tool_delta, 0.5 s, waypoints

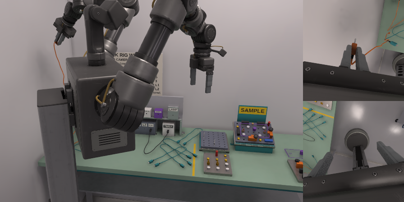R 197 325 1106, 0 100 0, 35 0 -94, 110. L -508 208 1564, -55 78 29, 73 62 -28, 12. Base. Camera 883, 0 33 94, 100 0 0

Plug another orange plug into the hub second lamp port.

R500500500 L500500500500500500488 B500500500
